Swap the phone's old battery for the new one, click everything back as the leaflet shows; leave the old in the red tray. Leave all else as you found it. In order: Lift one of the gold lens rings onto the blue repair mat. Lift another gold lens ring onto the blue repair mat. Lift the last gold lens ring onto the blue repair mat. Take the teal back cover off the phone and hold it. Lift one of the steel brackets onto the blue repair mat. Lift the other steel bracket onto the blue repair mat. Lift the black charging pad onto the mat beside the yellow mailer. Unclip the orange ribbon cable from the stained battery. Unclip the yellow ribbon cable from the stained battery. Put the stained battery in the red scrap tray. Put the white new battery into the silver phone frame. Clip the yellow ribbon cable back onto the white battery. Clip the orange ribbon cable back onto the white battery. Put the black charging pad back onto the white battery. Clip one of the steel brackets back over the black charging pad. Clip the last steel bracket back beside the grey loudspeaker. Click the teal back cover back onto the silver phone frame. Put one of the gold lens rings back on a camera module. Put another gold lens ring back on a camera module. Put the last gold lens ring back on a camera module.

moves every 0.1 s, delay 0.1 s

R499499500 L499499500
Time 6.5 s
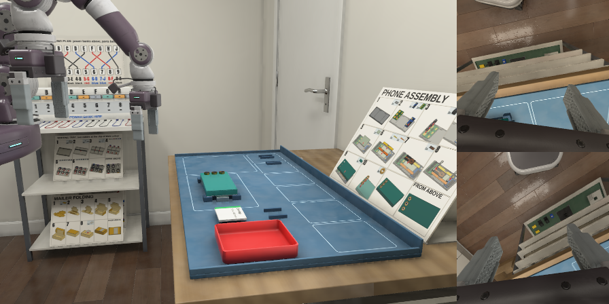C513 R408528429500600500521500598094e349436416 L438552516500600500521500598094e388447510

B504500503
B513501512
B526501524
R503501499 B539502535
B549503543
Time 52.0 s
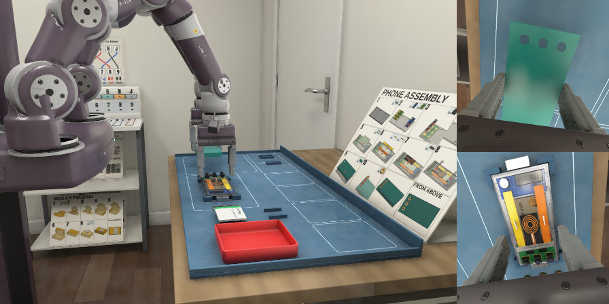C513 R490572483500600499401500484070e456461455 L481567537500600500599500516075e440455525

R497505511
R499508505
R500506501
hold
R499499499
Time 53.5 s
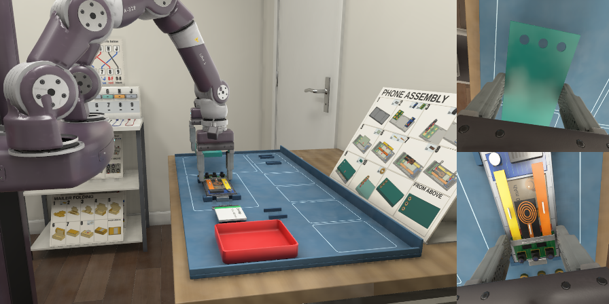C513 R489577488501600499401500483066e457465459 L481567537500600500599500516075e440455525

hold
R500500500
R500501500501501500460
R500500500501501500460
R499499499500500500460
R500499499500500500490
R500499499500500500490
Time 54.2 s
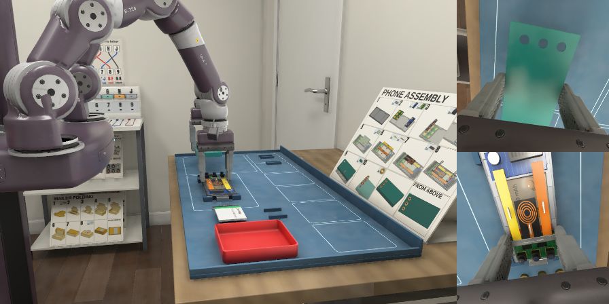C513 R490577488500600500401500483061e457465459 L481567537500600500599500516075e440455525

R500499499500500500490
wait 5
R500497499
hold
R500496499
R499497499
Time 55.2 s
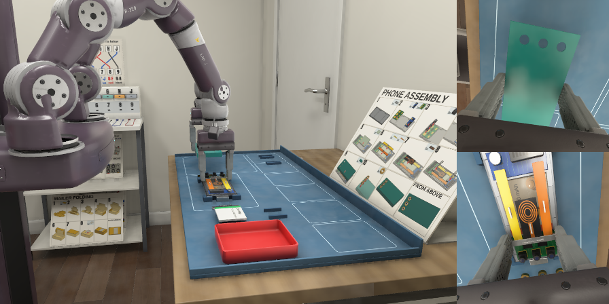C513 R490576488500600500401500484061e457465459 L481567537500600500599500516075e440455525

R499497499
R499497499
R499497499
hold
hold
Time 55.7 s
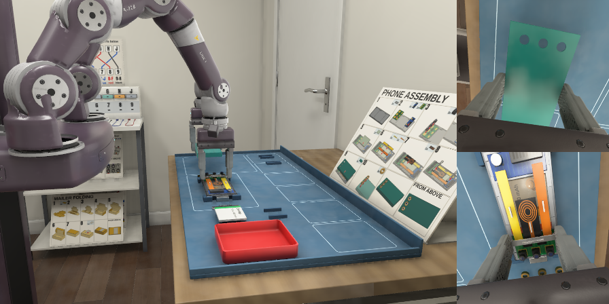C513 R490575488500600500401500484061e456464458 L481567537500600500599500516075e440455525

R500499499
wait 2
R499495498
R499491495
R501492489
R502495483
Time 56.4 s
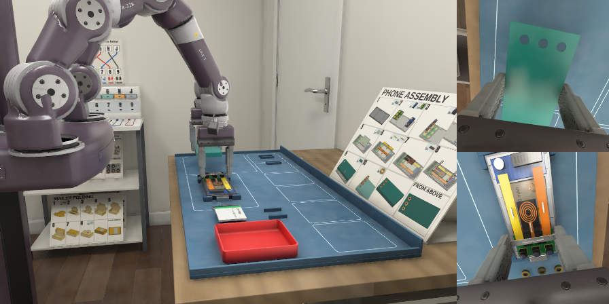C513 R490573487500600500401500483061e456463457 L481567537500600500599500516075e440455525

R502497479
R502498478
R502500476
R504500475
R504501474
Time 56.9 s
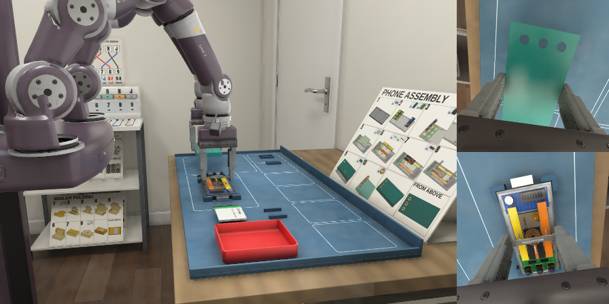C513 R491573476500600500401500483061e457460451 L481567537500600500599500516075e440455525

R503501473
R502500473
R503498474
R503497475
R503498475
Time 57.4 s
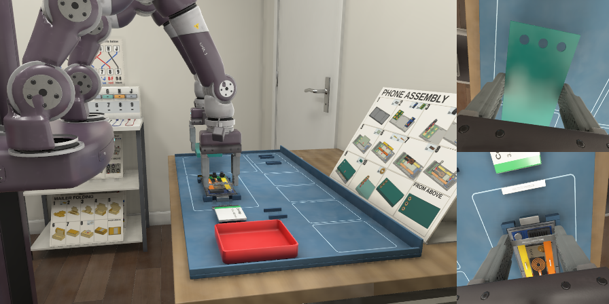C513 R494573462500600500401500484061e458458444 L481567537500600500599500516075e440455525

R503501477
R502504479
R500510486
R500515494
R500516499
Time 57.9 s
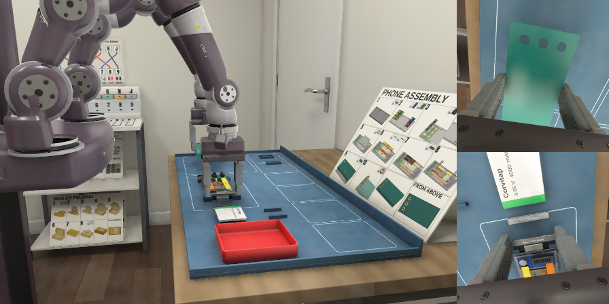C513 R495576452500600500401500483061e461458438 L481567537500600500599500516075e440455525

R500513500
R500506500
R499501499
hold
hold
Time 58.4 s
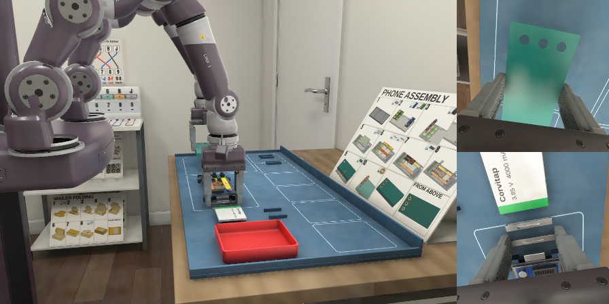C513 R495580452500600500401500484061e463462439 L481567537500600500599500516075e440455525

hold
R500500500
R500501500
R499501499
hold
R499500499
R499501500
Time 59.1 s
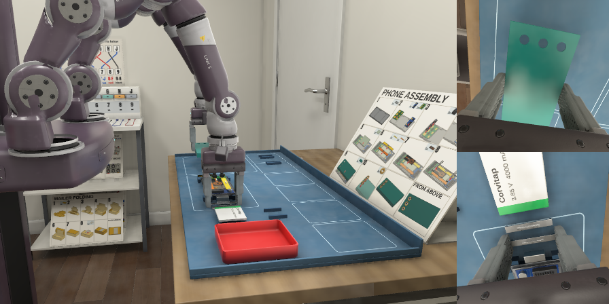C513 R495581452500600500401500484061e464462439 L481567537500600500599500516075e440455525

R499499500
hold
hold
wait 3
R500499500500500500514
R500499500500500500509
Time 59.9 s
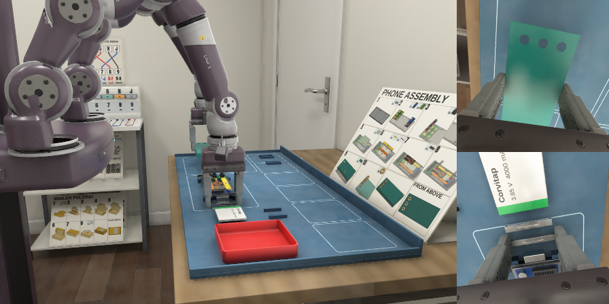C513 R495581452500600500401500484066e464462439 L481567537500600500599500516075e440455525

hold
hold
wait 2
R499494499
R500488499
R500484500
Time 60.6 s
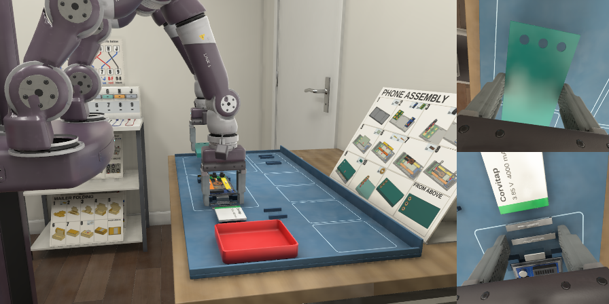C513 R495579452500600500401500483070e463461439 L481567537500600500599500516075e440455525

R499483501
R498483504
R498484509500500500494
R497490515
R495497520500500500486
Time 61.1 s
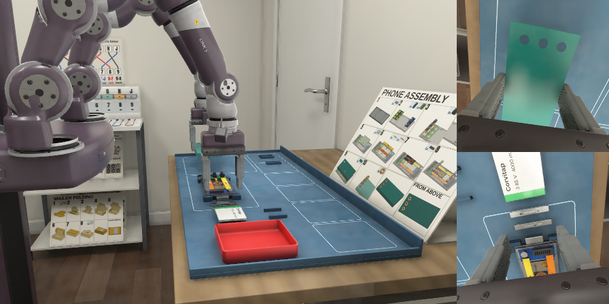C513 R495571455500600500401500484064e459456439 L481567537500600500599500516075e440455525

R494500522
R493499522500500500488
R494499523
R495500524501500500488
R496500524
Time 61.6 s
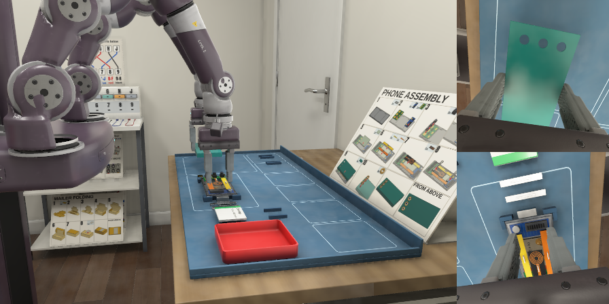C513 R492571467500600499401500484029e457457445 L481567537500600500599500516075e440455525

R495500524501500500488
R495500523
R497499522500500500494
R498499520
R497500517
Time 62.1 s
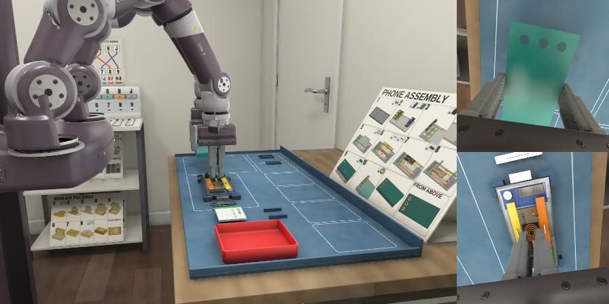C513 R491571480500600499401500484010e456460452 L481567537500600500599500516075e440455525

R497504511
R498507506
R499506502
hold
hold
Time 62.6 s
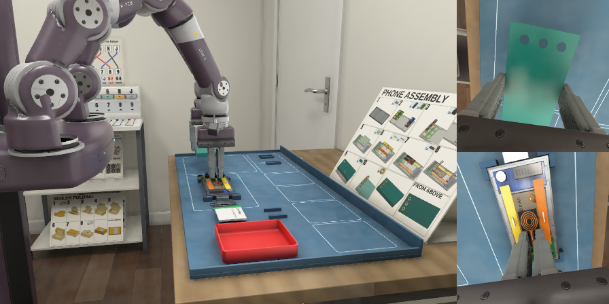C513 R490574484500600499401500484010e456462456 L481567537500600500599500516075e440455525

hold
R500500499
R500502498
R500503498
R500503499
R500503499
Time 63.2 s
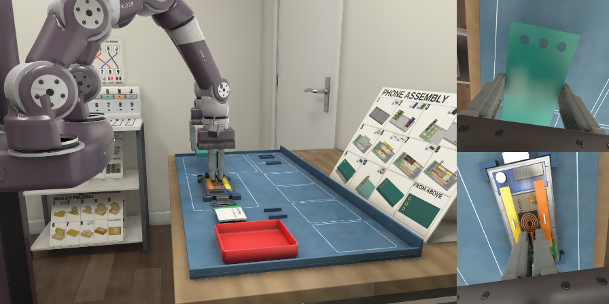C513 R490575484500600499401500484010e457463456 L481567537500600500599500516075e440455525

R500502499
R500501499
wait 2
R499499499
hold
R499500498500499500500
R499501498500499500490
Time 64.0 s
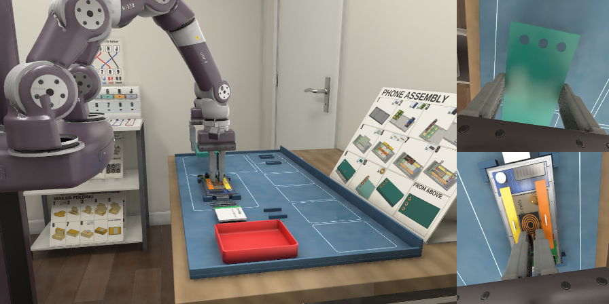C513 R491576484500600499401500484010e457464456 L481567537500600500599500516075e440455525

hold
hold
R499499499
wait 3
R499498499
R499497499
R499496499
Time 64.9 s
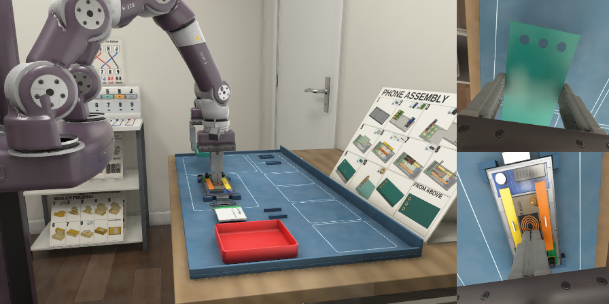C513 R490576483500600499401500483001e457464456 L481567537500600500599500516075e440455525

R499495499
R499496499
R499497499
R499497499
hold
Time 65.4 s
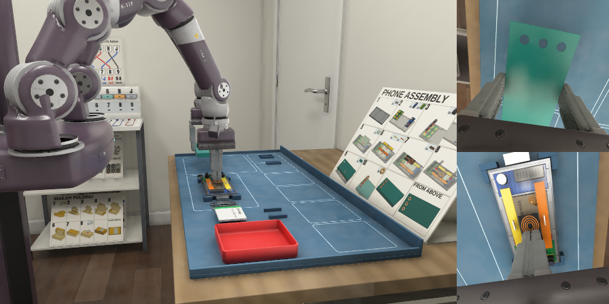C513 R490575483500600499401500483000e456463456 L481567537500600500599500516075e440455525

hold
hold
R502494499
R505491497
R510492496
R514496496
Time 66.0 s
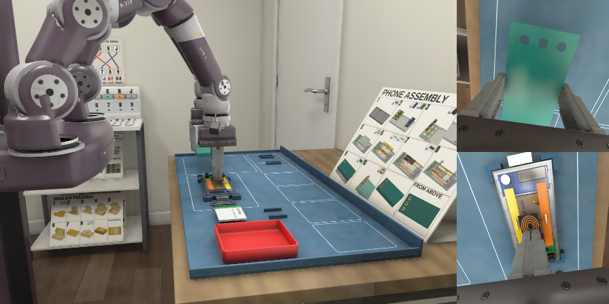C513 R491573483500600499401500483000e456462455 L481567537500600500599500516075e440455525

R517499496
R519499495501500500500
R520499495
R522500495502500500500
R522501496502500500500
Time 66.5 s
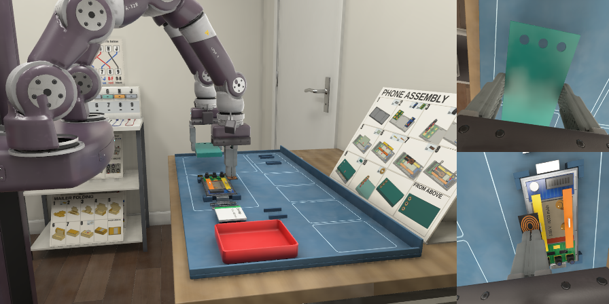C513 R502572481500600500402500483000e463465452 L481567537500600500599500516075e440455525

R523501497502500499500
R523500496502500499500
R523499494502500500500
R522499494
R519502495502500500500
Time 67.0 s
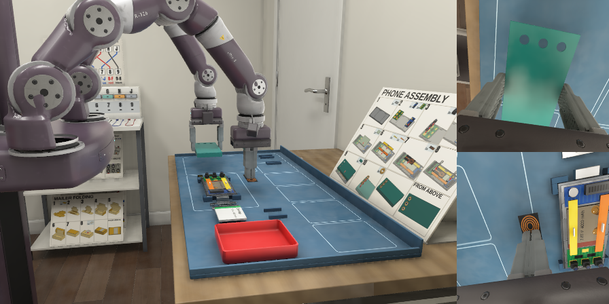C513 R513572479499600504402500483000e468469450 L481567537500600500599500516075e440454525

R513507497
R507512499502500499500
R501514500
R499511500
R499506500
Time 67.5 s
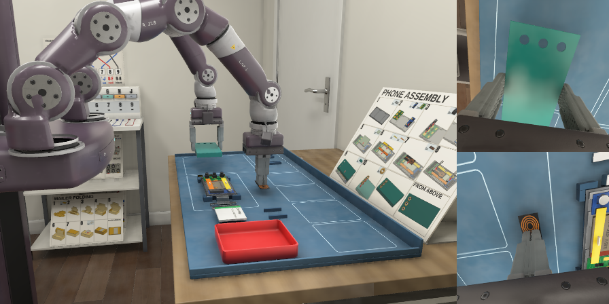C513 R520577478499600506402500483000e473475450 L481567537500600500599500516075e440454525

hold
R499499499
hold
hold
R499500500
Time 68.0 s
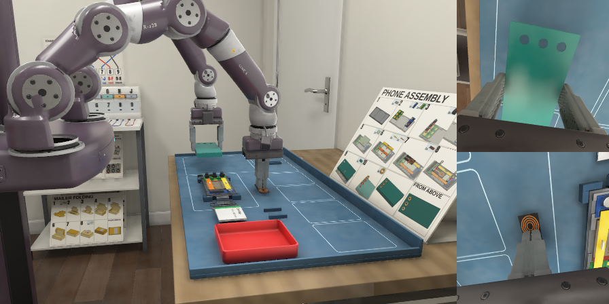C513 R519579478499600506402500483000e473476450 L481567537500600500599500516075e440454525

R499501500
R499501500
R499501500
hold
R499501499
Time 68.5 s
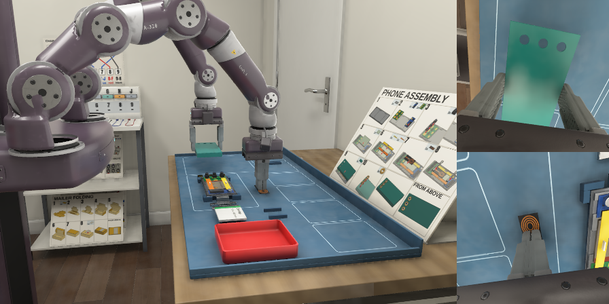C513 R519580478499600506402500483000e473476450 L481567537500600500599500516075e440454525

hold
R499501498
R498501499
R498501499
R499499499
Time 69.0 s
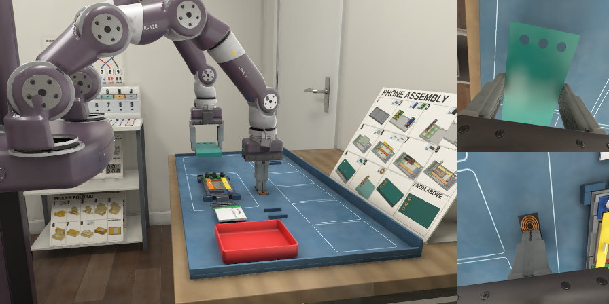C513 R519580478499600506402501483000e473477450 L481567537500600500599500516075e440454525

hold
hold
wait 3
R499499500500500500514
R499499500500500500509
hold
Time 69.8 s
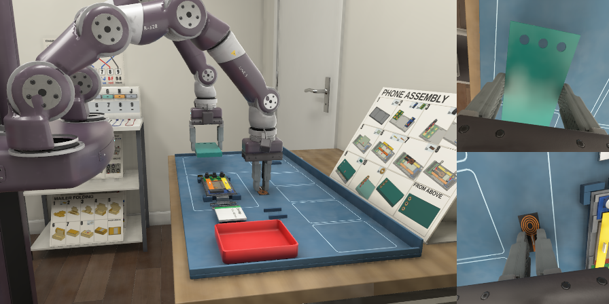C513 R519580478499600506402500483009e473477450 L481567537500600500599500516075e440454525

hold
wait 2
R499494499
R498488499
R498484499
R497483499
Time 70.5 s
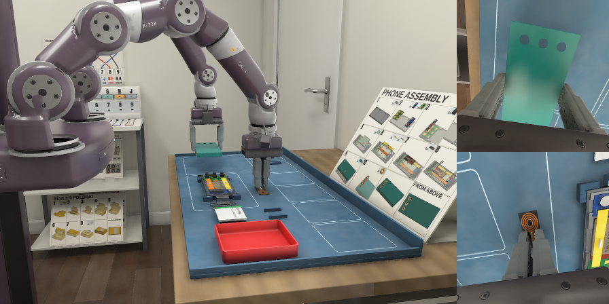C513 R519577478499600506402500483009e473475450 L481567537500600500599500516075e440454525

R492485499
R486489498499500500500
R481494498
R478497498498500500500
R477499498
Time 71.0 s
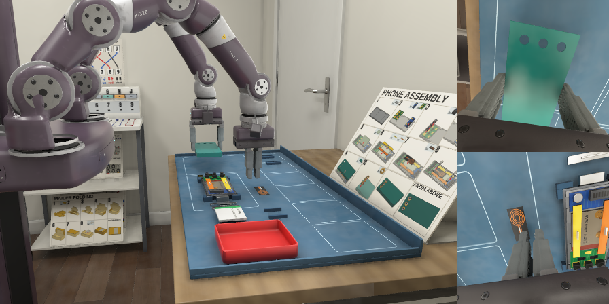C513 R513572477500600505402501483009e468468449 L481567537500600500599500516075e440455525

R477499499498500500500
R476499499
R475499499498500500500
R476499499
R478499500499500500500
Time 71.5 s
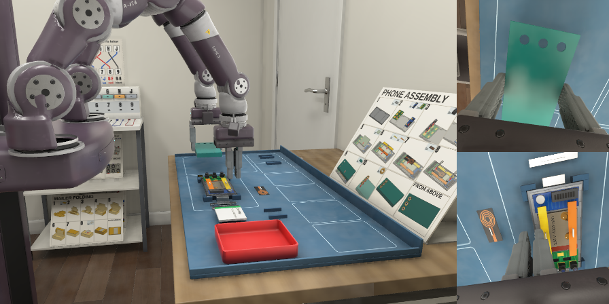C513 R500572477500600502401501483009e461463450 L481567537500600500599500516075e440455525

R478499499498500500500
R479499497
R480499498
R482500499
R487504499
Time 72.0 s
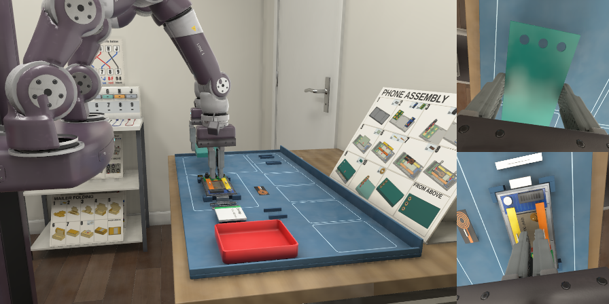C513 R490572476501600500401501483009e456459451 L481567537500600500599500516075e440455525

R491506499
R496505499
hold
R499499500
hold
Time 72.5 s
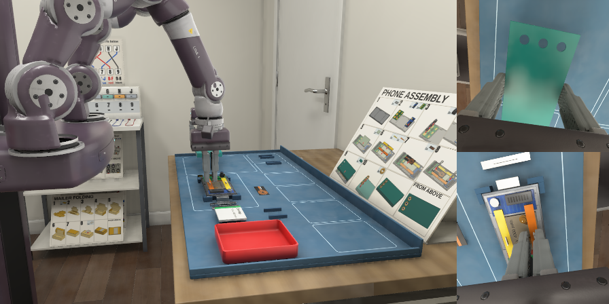C513 R487574476500600500401500483009e455459452 L481567537500600500599500516075e440455525

hold
R499500499
R498502500
R498503500
R498503500
R498503500
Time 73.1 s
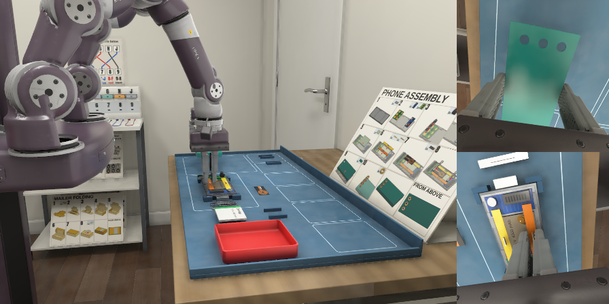C513 R486575477500600500401500483009e455460452 L481567537500600500599500516075e440455525

R498503500
hold
hold
hold
R500499498500501500500
R501500498500501500491
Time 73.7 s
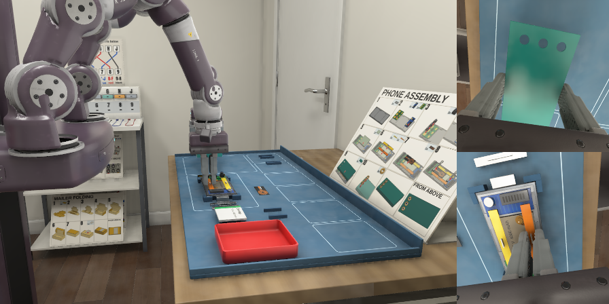C513 R486576477500600500401500483009e455461453 L481567537500600500599500516075e440455525

hold
hold
hold
hold
hold
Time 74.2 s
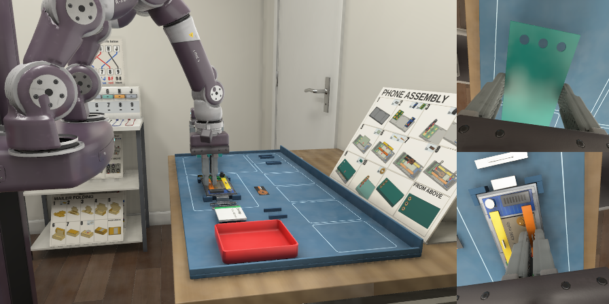C513 R486576477500600500401500484009e455461453 L481567537500600500599500516075e440455525

hold
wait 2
R499497499
R499496499
R499496500
R500497500
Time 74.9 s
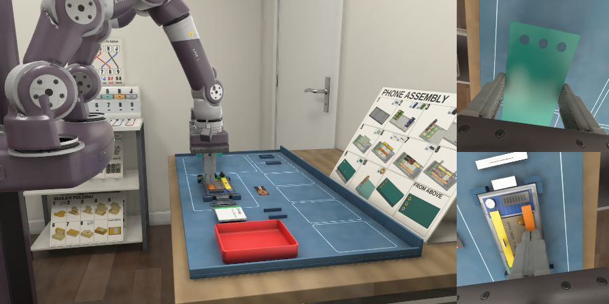C513 R486576477500600500401500484000e455460452 L481567537500600500599500516075e440455525

R500497500
R500497499
R499496499
hold
hold
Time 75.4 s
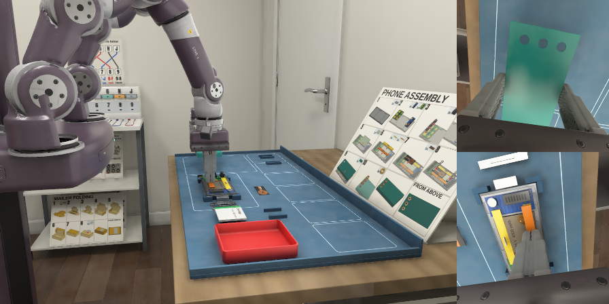C513 R486574477500600500401500484000e454459452 L481567537500600500599500516075e440455525

hold
R494497499
R488496497
R482497496
R479499497
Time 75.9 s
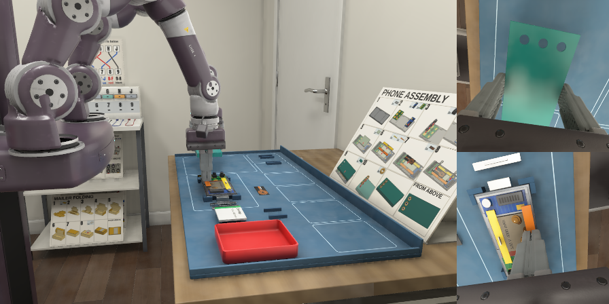C513 R483573476501600500401501484000e453458452 L481567537500600500599500516075e440455525

R480505496
R483510496
R490513497
R496513498
R499508499
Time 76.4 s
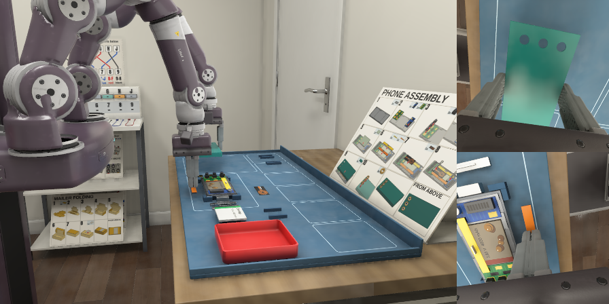C513 R475578475501600500401500484000e450458453 L481567537500600500599500516075e440455525

hold
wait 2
R499500500
R499501500
R499501499
hold
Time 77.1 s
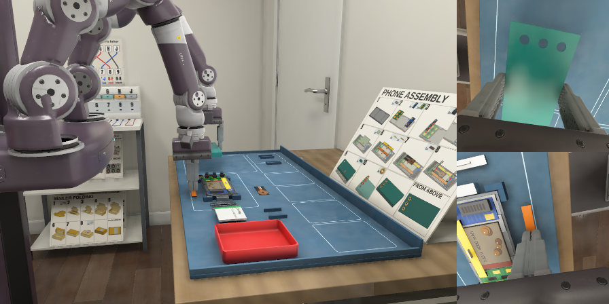C513 R475580475500600500401500484000e451460454 L481567537500600500599500516075e440455525

R499500499
hold
R499501499
R499501499
R500501499
R499499499
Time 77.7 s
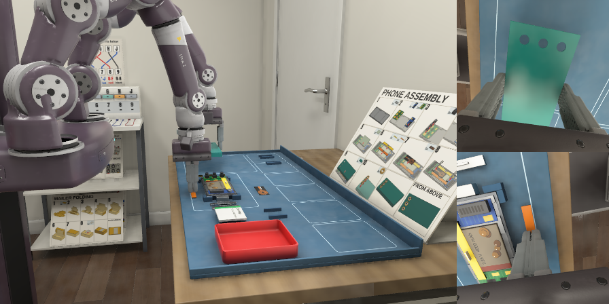C513 R475580475500600500401500484000e452460454 L481567537500600500599500516075e440455525

hold
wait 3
R500499500
R500499500500500500514
R500500499500500500509
R499500499
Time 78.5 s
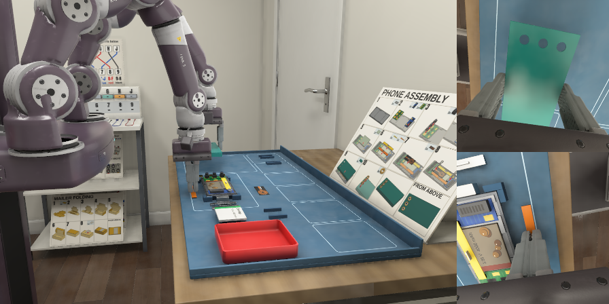C513 R475580475500600500401500484009e452460454 L481567537500600500599500516075e440455525

hold
hold
hold
R500493499
R500487499
R500482500
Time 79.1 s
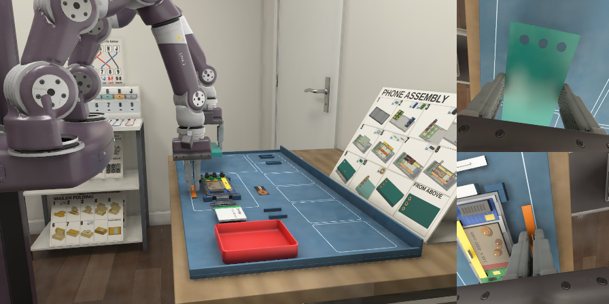C513 R475579475500600500401500484009e451460454 L481567537500600500599500516075e440455525

R503481501
R510486502
R518493503
R522498503
R523499503
